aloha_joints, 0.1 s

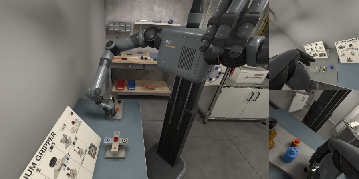R joints 40 65 -78 88 114 -68 -123, 368 -310 45, -4 3 -100, -73 69 5, 16, tips 16 28 123, 25 62 125, 6 60 124, -13 40 63. L joints 62 101 -16 110 -80 94 -146, 436 256 659, 0 0 -100, -100 0 0, 96, tips 17 13 122, 29 -106 123, 6 -107 125, -18 -107 121. Torso joints 890. Base. Camera 743 333 700, -59 -62 -51, -74 67 4
[1.080, 1.762, -0.285, 1.928, -1.399, 1.633, -2.543, 1.00, 0.017, 0.013, 0.122, 0.029, -0.106, 0.123, 0.006, -0.107, 0.125, -0.018, -0.107, 0.121, 0.693, 1.141, -1.359, 1.536, 1.998, -1.188, -2.141, 0.17, 0.016, 0.028, 0.123, 0.025, 0.062, 0.125, 0.006, 0.060, 0.124, -0.013, 0.040, 0.063, 0.890, 0.000, 0.000, 0.000]

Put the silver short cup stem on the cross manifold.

[1.061, 1.776, -0.282, 1.931, -1.392, 1.615, -2.549, 1.00, 0.017, 0.013, 0.122, 0.029, -0.106, 0.123, 0.006, -0.107, 0.125, -0.018, -0.107, 0.121, 0.790, 1.072, -1.399, 1.570, 1.947, -1.263, -2.123, 0.02, 0.018, 0.042, 0.119, 0.024, 0.054, 0.122, 0.006, 0.054, 0.122, -0.013, 0.040, 0.061, 0.892, 0.000, 0.000, 0.000]
